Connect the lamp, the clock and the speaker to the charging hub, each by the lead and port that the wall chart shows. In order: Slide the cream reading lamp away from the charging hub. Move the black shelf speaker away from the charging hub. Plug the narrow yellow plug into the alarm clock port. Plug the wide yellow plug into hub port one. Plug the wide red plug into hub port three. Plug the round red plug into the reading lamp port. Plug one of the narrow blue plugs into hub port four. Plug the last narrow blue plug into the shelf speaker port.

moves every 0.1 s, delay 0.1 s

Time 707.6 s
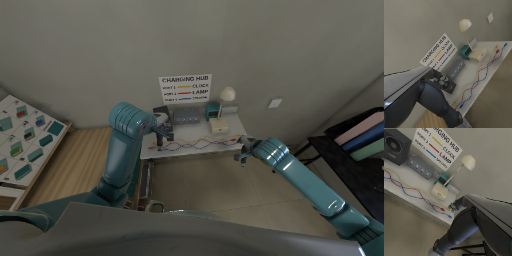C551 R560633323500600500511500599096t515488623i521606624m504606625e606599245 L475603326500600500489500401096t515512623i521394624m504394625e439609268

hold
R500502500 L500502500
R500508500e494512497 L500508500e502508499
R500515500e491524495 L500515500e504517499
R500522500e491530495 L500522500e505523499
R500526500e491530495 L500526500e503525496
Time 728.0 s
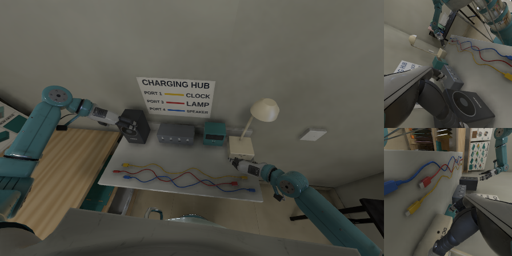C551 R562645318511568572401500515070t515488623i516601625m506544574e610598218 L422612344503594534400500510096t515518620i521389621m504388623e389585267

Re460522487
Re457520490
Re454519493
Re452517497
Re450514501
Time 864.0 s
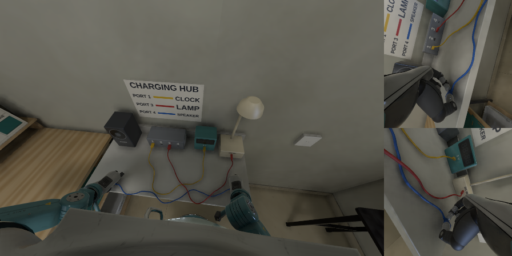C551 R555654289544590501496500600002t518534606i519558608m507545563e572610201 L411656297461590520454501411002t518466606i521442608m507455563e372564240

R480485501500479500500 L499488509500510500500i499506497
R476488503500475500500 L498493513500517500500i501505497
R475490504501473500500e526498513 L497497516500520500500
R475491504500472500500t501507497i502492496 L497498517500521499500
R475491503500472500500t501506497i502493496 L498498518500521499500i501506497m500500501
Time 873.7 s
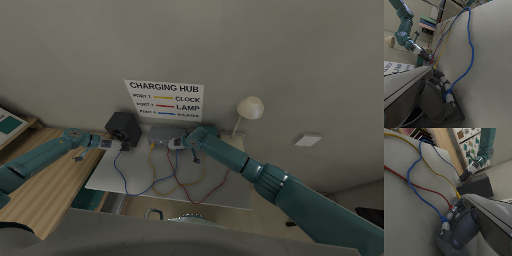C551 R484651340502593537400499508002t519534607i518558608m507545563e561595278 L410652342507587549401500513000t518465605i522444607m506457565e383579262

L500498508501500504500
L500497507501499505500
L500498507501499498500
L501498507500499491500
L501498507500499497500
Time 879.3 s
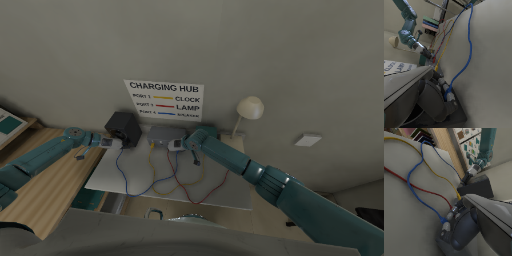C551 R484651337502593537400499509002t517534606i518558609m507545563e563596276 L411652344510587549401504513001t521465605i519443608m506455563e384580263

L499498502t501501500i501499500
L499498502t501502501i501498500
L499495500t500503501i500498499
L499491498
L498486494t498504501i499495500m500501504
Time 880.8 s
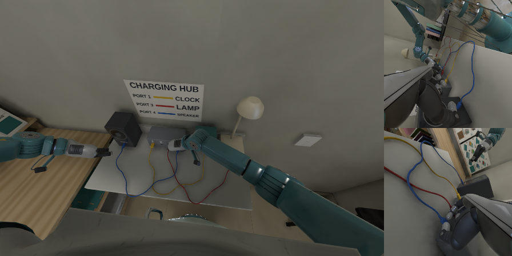C551 R484651337502593537400499509002t518534606i519557608m507545563e562596276 L402630321510587549401504513028t516482607i516423608m506456574e369540255

L483481472i499494507e506461502
L490488485i500497504
Lt500502502
hold
hold
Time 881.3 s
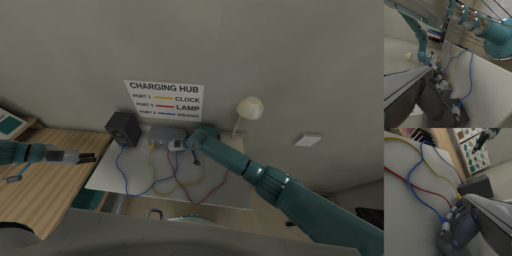C551 R484651337502593537400499509002t518534606i519557608m507545563e562596276 L396624312510586550401504512040t516490615i515416616m506456574e371523257

R500499494
R502500489
R506502483498501500500
R510505480495501500500
R515508479491501500500
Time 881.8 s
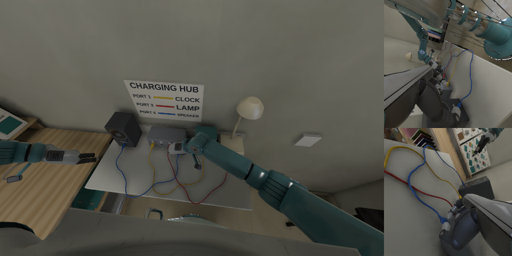C551 R486652332502594535400499509002t518534606i519557608m507545563e565598274 L396624312510586549401504512040t516491615i515416616m506456574e371523257

R519511482487502500500
R516512489489502500500
R510512495493501500500
R504510499
R501506500499500500500 L500500499
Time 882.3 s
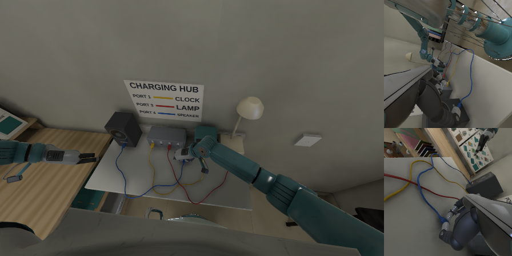C551 R493658325503598520401501512002t518534606i519557608m507545563e570599271 L396624313510586549401504512040t516491615i515416616m506456574e371523257

hold
R500501500t501505498i501494497 L500500500
Rt500502499i500498499
Rt500499500i500501500
Rt500498500i500502500
Rt500497501i500503500
Rt500497500i500503500
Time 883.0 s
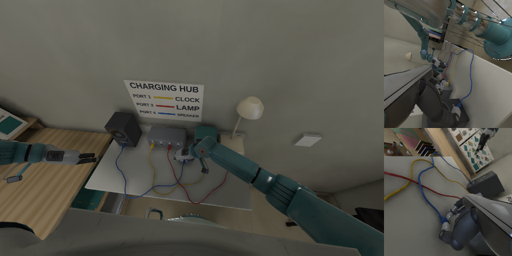C551 R493659325503598519401501512003t518533606i519558608m507545563e570600271 L396624312510586549401504512040t516491615i515416616m506456574e371523257

Rt500494501i499508500m500499504
Rt499495500i498508500m500499506
Rm500500507
Rm500500506
Rm499500505
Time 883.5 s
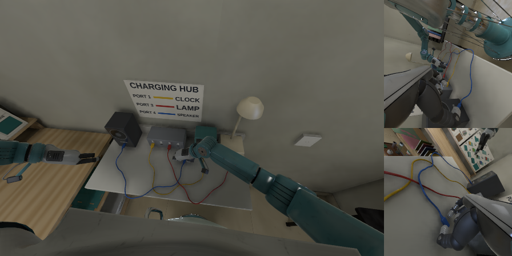C551 R493659325503598520401501512014t517526607i518567608m507544568e570600271 L396624312510586549401504512040t516491615i515416616m506456574e371523257

Rm499500504
hold
R501496500
R501492500501500500500t500501499i500499499
R501491499506500499500i500499500
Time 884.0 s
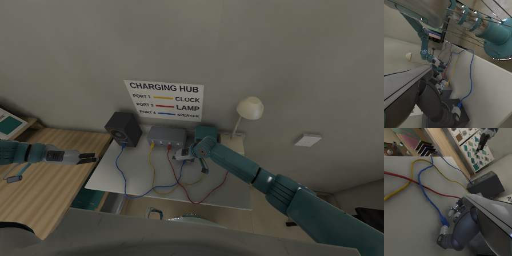C551 R493658325503598519401501512015t517526607i517568608m506544574e570599271 L396624312510586549401504512040t516491615i515416616m506456574e371523257

R500493497512500499500
R499495495517500498500t500502499i500498499
R499495495518500498500t500501501i500499500
R499497497512500499500t500502500i500497499
R500499499t501504499i501495498m501500497
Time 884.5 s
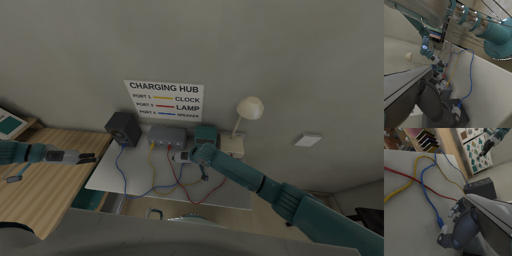C551 R493654324505591540401501512013t517528606i517567607m506544574e574603265 L396624312510586549401504512040t516491615i515416616m506456574e371523257

Rt501500500i500499500m500500501
Rt500499501i500501501m500500501
hold
hold
hold
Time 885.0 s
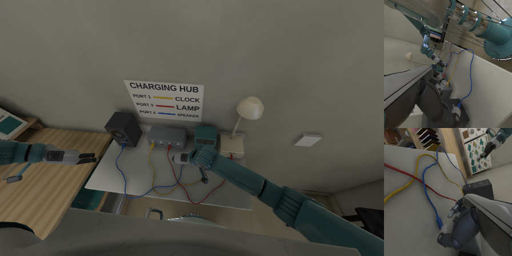C551 R493654324506590544401500512012t517528607i518566608m506544574e574603264 L396624312510586549401504512040t516491615i515416616m506456574e371523257

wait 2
R500503500500505500500
R500506500500510500500
R500509500500512500500
R500511500500512500500
R500511500500509500500
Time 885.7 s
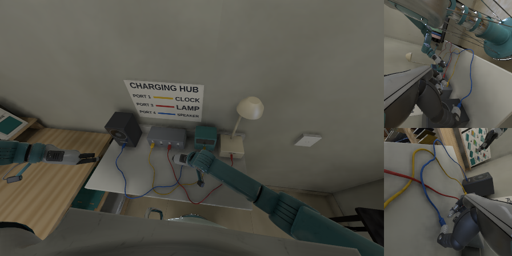C551 R493657324511590543403500525012t517528607i518566608m506544574e571606260 L396624312510586549401504512040t516491615i515416616m506456574e371523257

R499509500
R499507500
R500505500
hold
hold
Rt500505500i500496501
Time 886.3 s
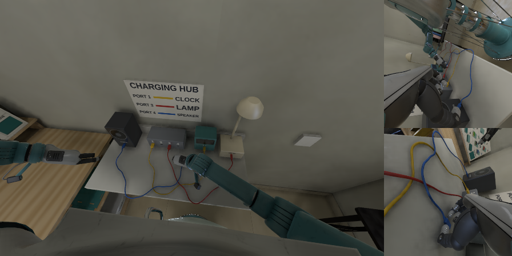C551 R493660325513590542405500531011t517528606i518565607m506544574e568608258 L396624312510586549401504512040t516491615i515416616m506456574e371523257

hold
Rt501505500i501496501
Ri501495500
hold
Rt500501500i500495500
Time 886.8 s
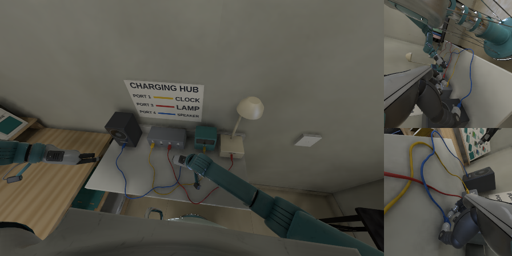C551 R493659325513590542405499531004t517533606i518561607m506544574e568608258 L396624312510586549401504512040t516491615i515416616m506456574e371523257

Rt500502500i500498501
Rt501502498i501496498m500500499
Rt502508496i502492496m500500497
Rt502512493i502487493
Ri502488494m500500497
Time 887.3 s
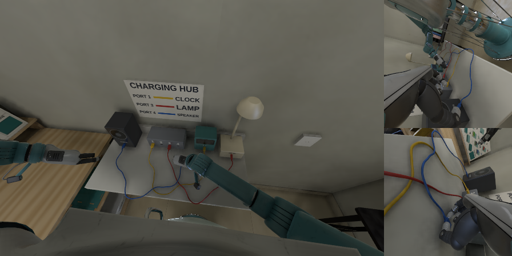C551 R493660325513590542405500531002t518535605i519559606m506544572e568608258 L396624312510586549401504512040t516491615i515416616m506456574e371523257

Rt502513493i503487493m500500497
R502502499m500500497
R502499499m500500497
R501494499m500500497
R499487500500499499500t501511494i502488494m500500497
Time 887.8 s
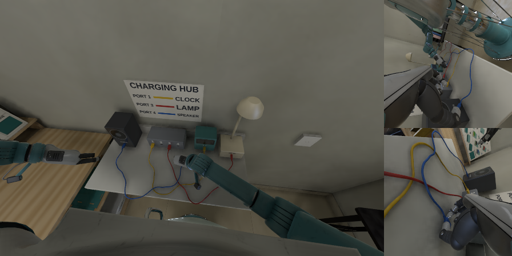C551 R493659324514590542405500531002t518535606i519559607m506544568e568608257 L396624312510586549401504512040t516491615i515416616m506456574e371523257

R494482503501495500500t500507496i500492496m500500497
R488481507501490502500t500505498i499494498m500500497
R483486512500487502500
R482492515500486502500m500501498
R489498517500491502500
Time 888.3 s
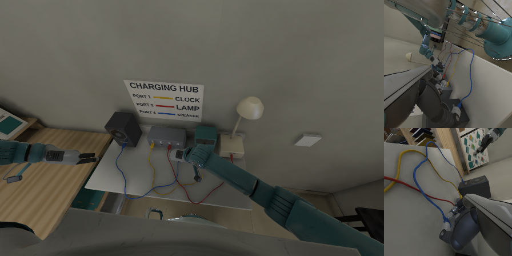C551 R487651328506590544401498516002t517534606i518558608m506544563e568604264 L396624312510586549401504512040t516491615i515416616m506456574e371523257

R497502516t501507496i501493496
R501503513t501506497i501495497
R501503509
hold
R500501501
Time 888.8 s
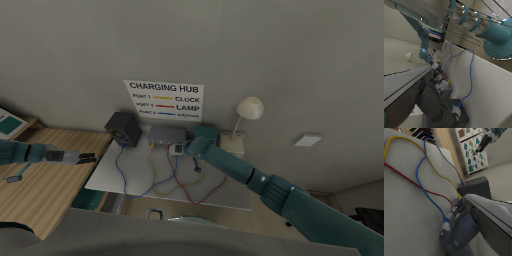C551 R486652335502590544401497511002t518534606i518558608m506545563e566600271 L396624312510586549401504512040t516491615i515416616m506456574e371523257

hold
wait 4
R499499501499499500500
R497499503498497500500
R496498504498497500500
R496497504498497500500
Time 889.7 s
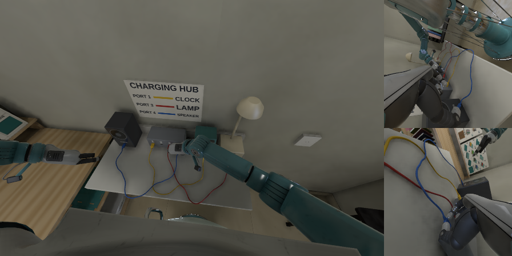C551 R485652335501590543400497509002t518534606i518558608m506545563e565599272 L396624312510586549401504512040t516491615i515416616m506456574e371523257

R498498502498498501500
hold
hold
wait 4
R500500500500500499500
R500500501499500499500
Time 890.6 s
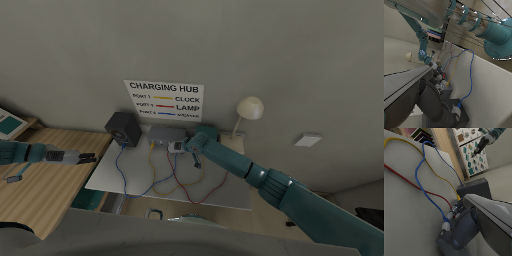C551 R484651336499591541400496507002t518534606i518558608m506545563e565597274 L396624312510586549401504512040t516491615i515416616m506456574e371523257

R499500502
R498500503
R498500503
R499499502
R499499503500500498500
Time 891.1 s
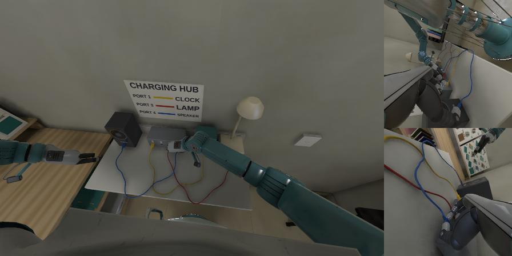C551 R483651337500592540400497507002t518534606i518558607m506545563e563596275 L396624312510586549401504512040t516491615i515416616m506456574e371523257

R500499504500500497500
R501500504500500501500t499506497i501494496
R502500504501500505500t499508496i501492495
R503500505t499509496i502491495
R503500505500500499500t499511494i502490494
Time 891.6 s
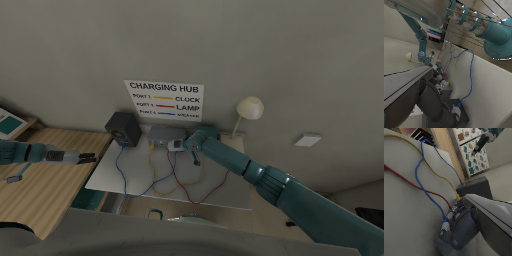C551 R483651338499592540400496507003t519534606i518558607m506545563e563596276 L396624312510586549401504512040t516491615i515416616m506456574e371523257

R502500505t500512494i503488494
Rt500514493i503487493
hold
hold
Ri503487492
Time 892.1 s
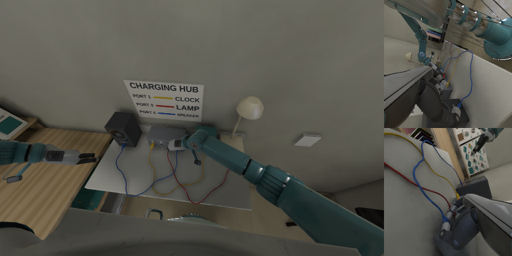C551 R484651339500592540400497506002t518534606i518558608m506545563e563596276 L396624312510586549401504512040t516491615i515416616m506456574e371523257

hold
hold
hold
hold
hold
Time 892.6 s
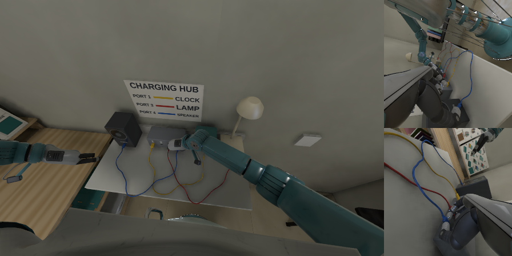C551 R484651339500592540400497507002t518534606i520557608m506545563e563595277 L396624312510586549401504512040t516491615i515416616m506456574e371523257

R501500502
R501500501t500510495i501490494
Rt500504498i500496498
Rt500499500i500501500
Rt500498500
Rt500497500i500502500
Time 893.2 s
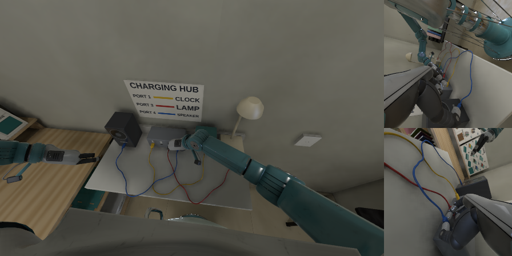C551 R484651339500592540400497507002t518534606i520558608m506545563e563595276 L396624312510586549401504512040t516491615i515416616m506456574e371523257

Rt500497500i500503500
hold
Ri499503500m500499502
Rt499500500m500499506
Ri498501500m500498507
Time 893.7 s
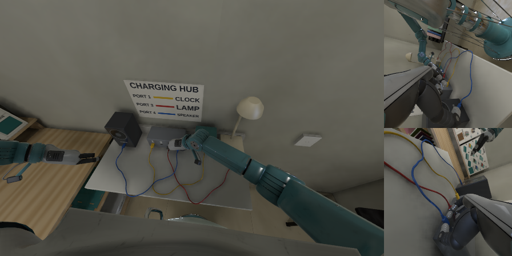C551 R484651339500592540400497507008t518530606i520562608m506545563e563595276 L396624312510586549401504512040t516491615i515416616m506456574e371523257

R500501499501501500500m500499507
R500502498503502501500m500500506
R500502497506503503500
R500502496508503504500
R499503496508503504500t500503500i500497500m500500502
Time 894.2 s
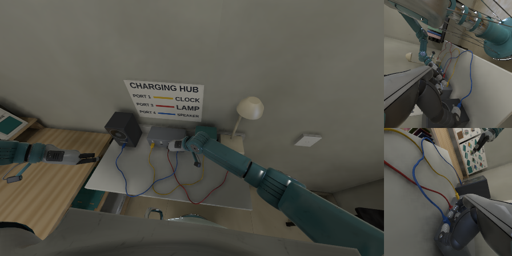C551 R484651339499590544401495509008t518530606i518563608m506543573e564597274 L396624312510586549401504512040t516491615i515416616m506456574e371523257

R498502497505502502500t500505500i500495500
R498500499
R498499500501500500500i501495500
Rt500500499i500497499m500501500
Rt501506496i502493495m500500498
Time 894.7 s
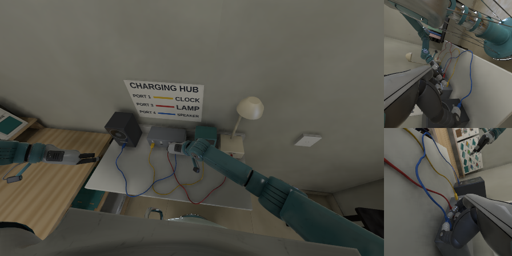C551 R483652338498586551401491511002t518534607i518559608m506543574e565601270 L396624312510586549401504512040t516491615i515416616m506456574e371523257

Rt501512493i502488492m500500497
R501499502t502514493i503488492m500500497
R502498503t502515492i503486492m500500497
R503498505m500500497
R503499506t501515492m500500497
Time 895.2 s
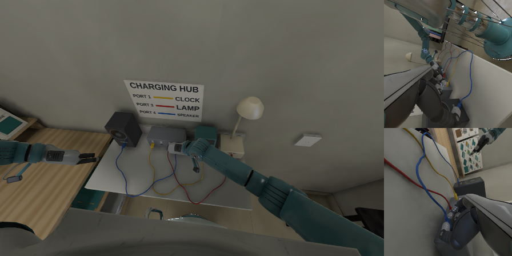C551 R483652338498586551401491511002t518534606i518558607m506543571e565601270 L396624312510586549401504512040t516491615i515416616m506456574e371523257

R504499507m500500497
R504500508
R503500507501501503500m500500497
R502500506501501505500
R503501505500500498500m500500497
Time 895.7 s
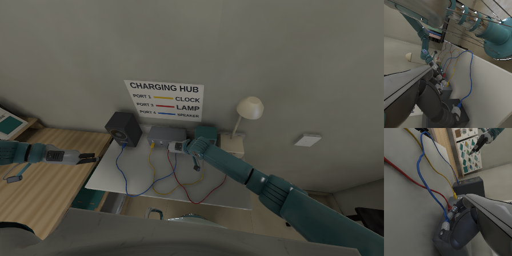C551 R484651339496586551401489511002t519534606i519558608m506543567e565600271 L396624312510586549401504512040t516491615i515416616m506456574e371523257

R503501506499500491500
R502501506499500497500
R502501505500501506500m500501499
R503501505501501505500
R503500505501501499500
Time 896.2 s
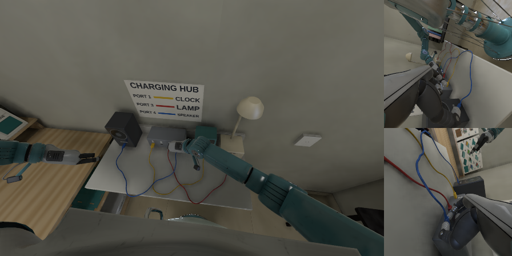C551 R484651340496586551401489511002t519534606i519558608m506544564e565600271 L396624312510586549401504512040t516491615i515416616m506456574e371523257

R503500505500500497500
hold
R503500505
hold
hold
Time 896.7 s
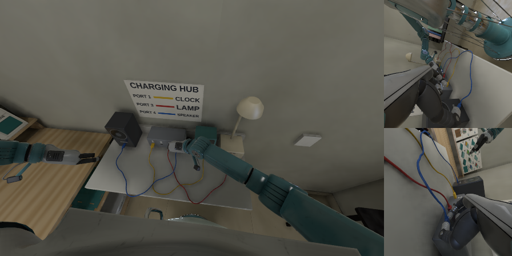C551 R484651340497586551401490511002t519534606i519558608m506544563e565600271 L396624312510586549401504512040t516491615i515416616m506456574e371523257

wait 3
R503502505500501498500
R503503505
R502503506500500501500
R501503506500500504500
R502502505500500498500
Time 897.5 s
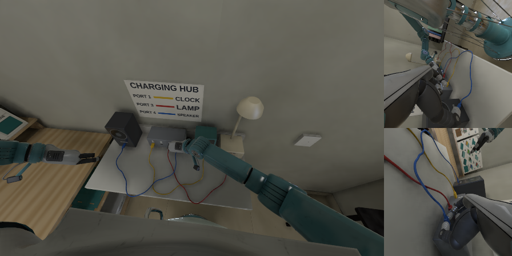C551 R484652340497586551401490511002t519534606i519558608m506544563e564600272 L396624313510586549401504512040t516491615i515416616m506456574e371523257

R503502504499500491500
R502502504500501496500
R502501504501501505500
hold
R503500504500500499500
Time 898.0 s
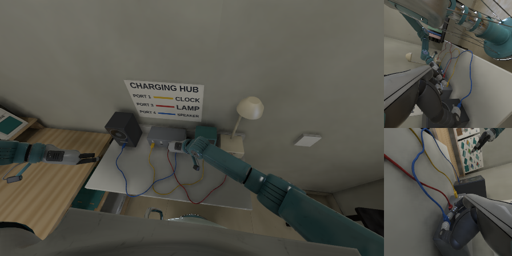C551 R484652340497586551401490511002t519534606i519558608m506544563e564600272 L396624312510586549401504512040t516491615i515416616m506456574e371523257

hold
hold
Rt499514492m500501499
hold
hold
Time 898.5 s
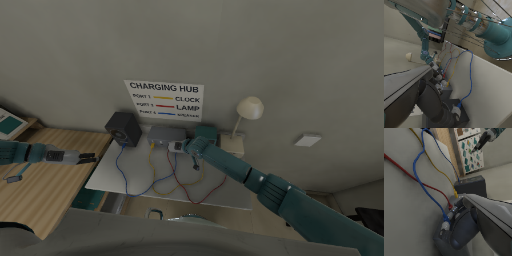C551 R484652340499586551401492511002t519534606i519558608m506545563e564600272 L396624312510586549401504512040t516491615i515416616m506456574e371523257

hold
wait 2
R502500503
R502500502t499511495i502489494
R502501501t500504498i501496498
R502501500t500499500i500501500
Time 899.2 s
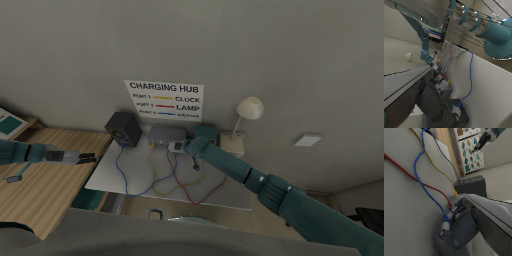C551 R484652340499586551401492511003t519534606i518558608m506545562e564600271 L396624312510586549401504512040t516491615i515416616m506456574e371523257

Rt500498500
R502501499t500497501i499502500
R501500498t500497501i499502500
R499500497t501498500i500503500
R498500496500500501500t500500499
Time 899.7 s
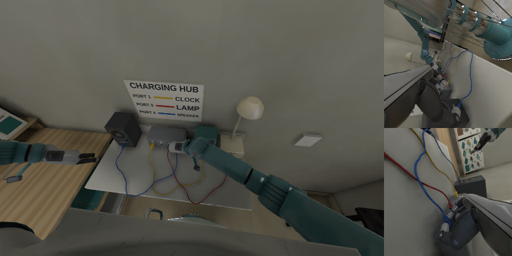C551 R484652339499586551401492511007t519531607i518561608m506545562e564600271 L396624312510586549401504512040t516491615i515416616m506456574e371523257

R498500495i500502500m500499504
R499500495500500501500m500498507
R499500495t499503500i500497500m500499511
R499500496t499505501i501495500
R499500498m500500505
